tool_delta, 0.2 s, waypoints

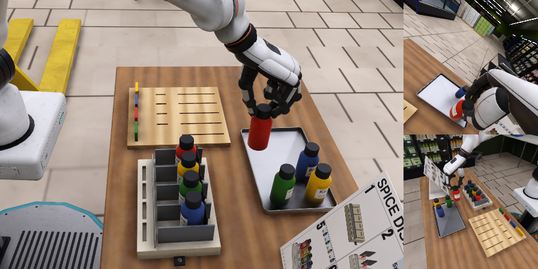R 177 566 763, 1 100 -1, 99 -1 15, 25, tips 21 43 176, 34 89 178, 9 89 177, -14 61 79, -31 60 72. Base. Camera 1644, 4 65 76, 100 -6 0

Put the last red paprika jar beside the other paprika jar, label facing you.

R502476486501502482485t503526492i498487496m499488495r500500500l501500500
